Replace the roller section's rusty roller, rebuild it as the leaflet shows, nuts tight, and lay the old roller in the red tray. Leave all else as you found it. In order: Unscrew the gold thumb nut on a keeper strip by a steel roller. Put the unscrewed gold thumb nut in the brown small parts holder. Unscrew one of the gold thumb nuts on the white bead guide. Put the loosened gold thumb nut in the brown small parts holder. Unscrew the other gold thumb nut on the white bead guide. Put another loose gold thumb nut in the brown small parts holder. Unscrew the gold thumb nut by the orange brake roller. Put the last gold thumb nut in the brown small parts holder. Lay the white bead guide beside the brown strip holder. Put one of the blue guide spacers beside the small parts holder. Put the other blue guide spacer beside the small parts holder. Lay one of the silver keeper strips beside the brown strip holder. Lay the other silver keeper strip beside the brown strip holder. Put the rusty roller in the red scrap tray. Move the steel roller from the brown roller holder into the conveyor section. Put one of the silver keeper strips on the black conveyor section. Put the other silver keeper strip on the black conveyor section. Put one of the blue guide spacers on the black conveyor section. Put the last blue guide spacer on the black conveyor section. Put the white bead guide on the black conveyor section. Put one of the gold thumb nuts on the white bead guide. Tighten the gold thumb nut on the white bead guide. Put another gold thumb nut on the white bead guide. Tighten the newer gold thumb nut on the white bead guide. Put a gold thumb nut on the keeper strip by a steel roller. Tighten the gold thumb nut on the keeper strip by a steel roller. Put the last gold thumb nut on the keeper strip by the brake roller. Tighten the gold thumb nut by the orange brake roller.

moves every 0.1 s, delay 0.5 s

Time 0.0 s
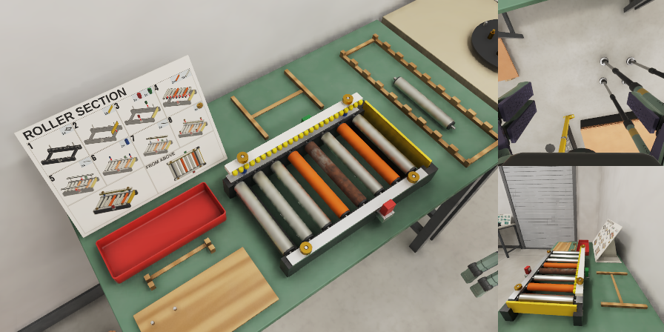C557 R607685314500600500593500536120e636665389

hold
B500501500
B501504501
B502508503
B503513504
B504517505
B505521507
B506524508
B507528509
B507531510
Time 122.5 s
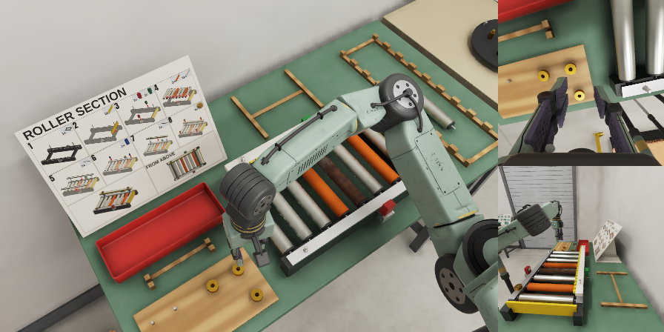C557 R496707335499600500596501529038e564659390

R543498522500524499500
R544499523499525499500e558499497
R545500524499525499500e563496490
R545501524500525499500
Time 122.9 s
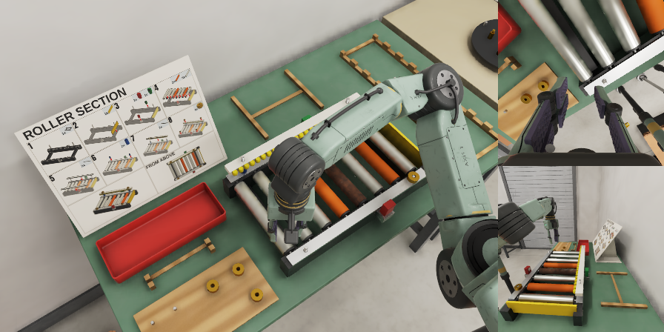C557 R516703345499600500600501491038e585659397

R544501523500524499500
R545500524500524499500
R545500524500524499500e556506475
R544500524500525499500e557495462
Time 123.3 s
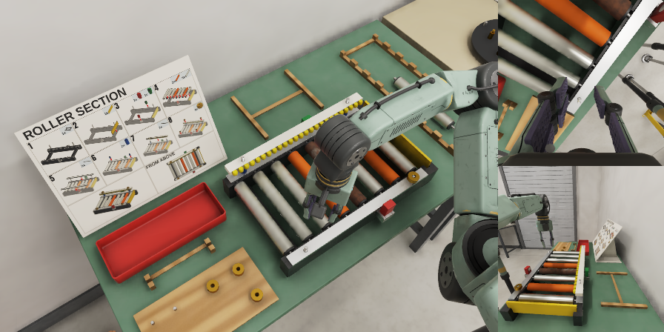C557 R535702355499600500589501455038e610659398

R544500524500525499500e554495458
R545499524500525499500e547502460
R544500524499524500500e542503459
R544501524500524500500e537501457
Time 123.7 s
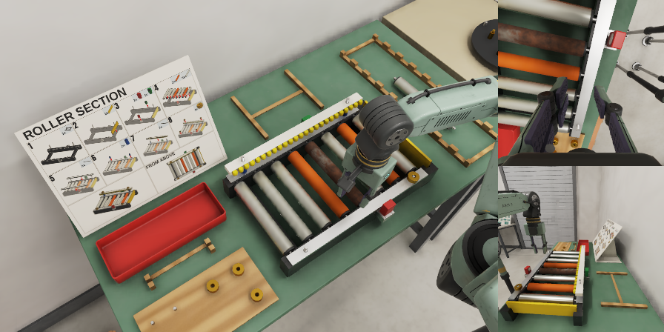C557 R555702365499600500567501426038e637661391

R543502522500524499500e530492452
R537513519500525499500e522492456
R530523516500526499500
R517527509500521499500
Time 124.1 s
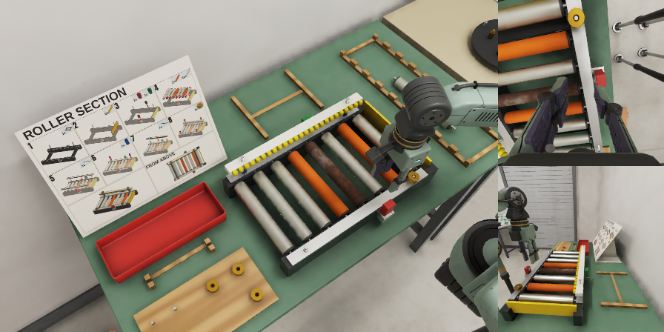C557 R574702376499600500535500406038e660661375

R505523503501513500500
R500513500501506500500
hold
hold
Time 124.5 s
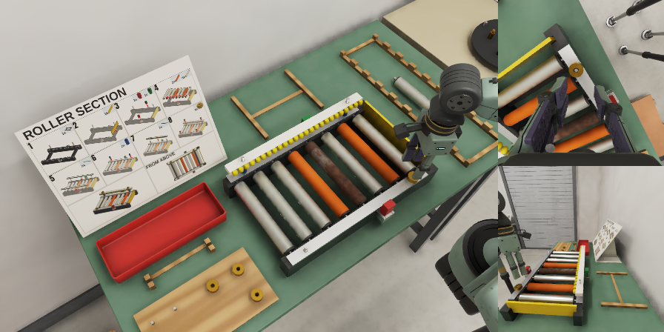C557 R591706385499600499498499400038e674660355

hold
R499503500
R499507500
R500510500e500500500
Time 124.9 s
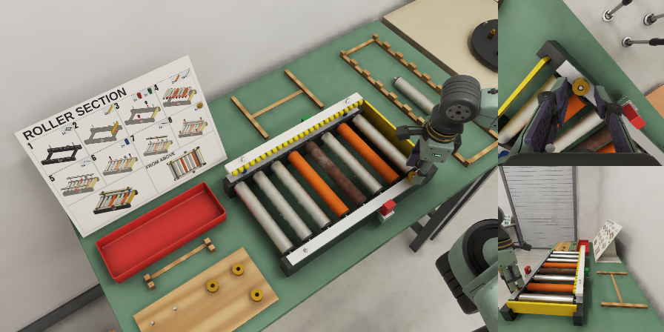C557 R594714386499600500481499402038e677661351

R500511500
R500509500
R500507500e499499499
hold
hold
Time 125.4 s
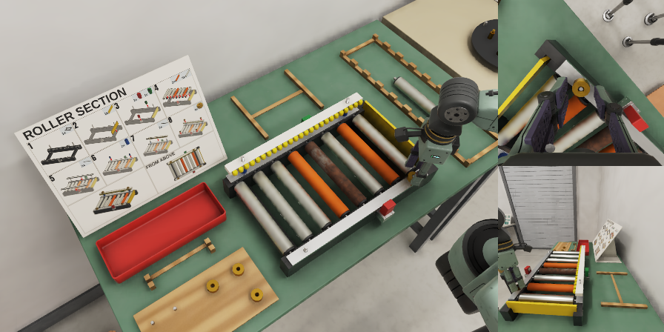C557 R594716387499600500481500402038e677661351

hold
R500500500500500500478
hold
hold
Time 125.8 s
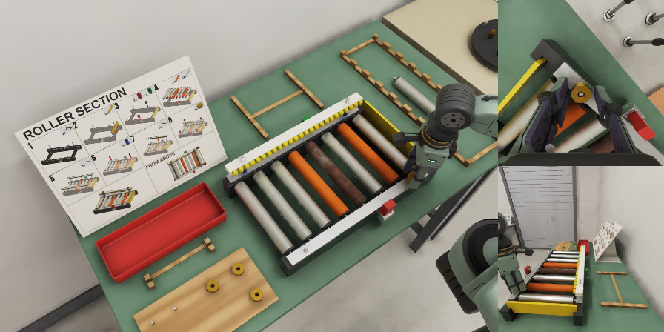C557 R594720387500600500481500402038e677661351

hold
hold
hold
hold
hold
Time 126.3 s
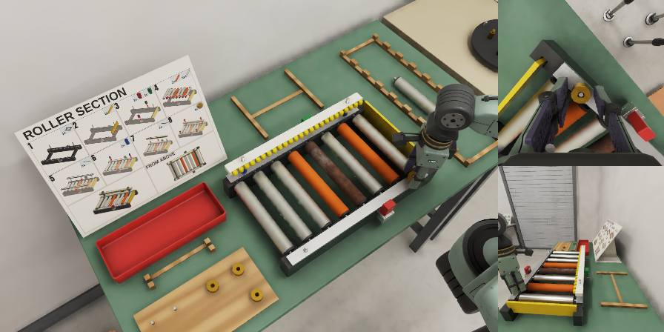C557 R594720387500600500481500402034e677661351

hold
hold
R500500501500488500500
R500500501500475500500
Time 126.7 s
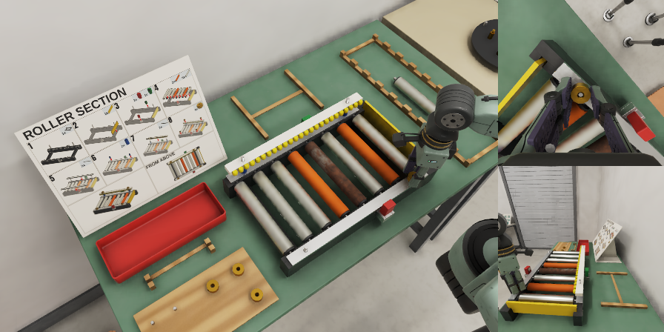C557 R594720386500600500481500402026e677661351

R500500501501463500500
R500500501501454500500
R500500501501448500500e501528515
R500500501501448500500e500515508
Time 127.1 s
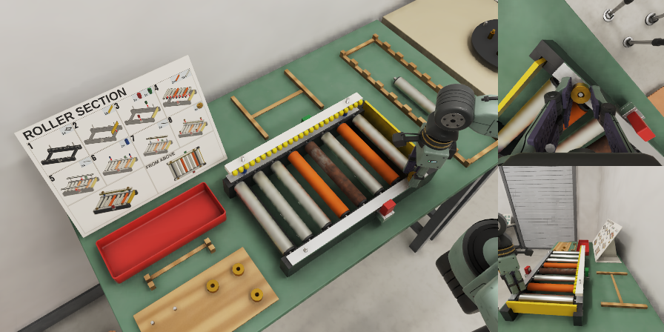C557 R594720386500600500483500401026e677661351

R500500501501448500500e500508504
R500500501501449500500e500501499
R500500501500448501500e500501499
R500500501500449501500e501501499
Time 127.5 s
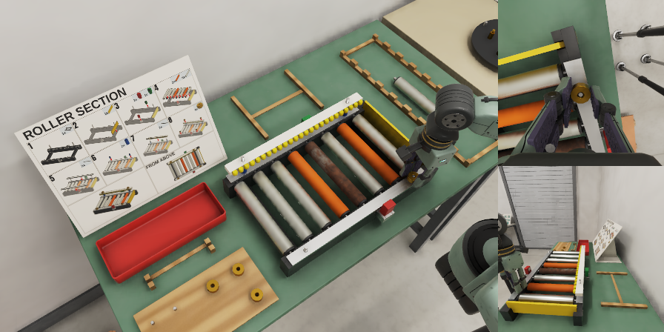C557 R594720386500600500542500409026e678670356

R499500501501449501500e500498499
R499500501501448501500e500502501
R499500501501449501500e500500499
R499500501500449501500e500501500
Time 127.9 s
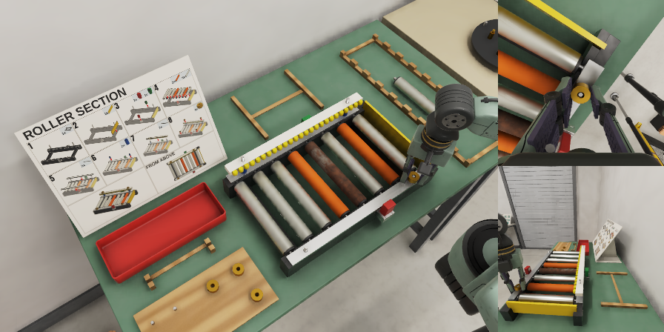C557 R594720386500600500594500465026e678675358

R499500501500450501500e500502500
R499500501500448501500e500500499
R499500500500448501500e501503500
R499500500500448501500e501500499
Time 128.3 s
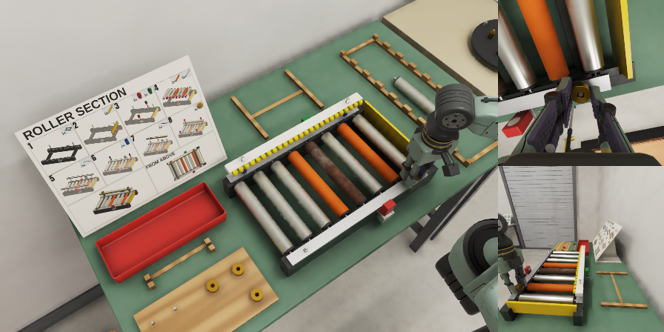C557 R594720386500600500591500541026e678675358

R499500500500449501500e501501500
R499500500500449501500e500501500
R499500500500449501500e500499499
R499500500500448501500e500503500
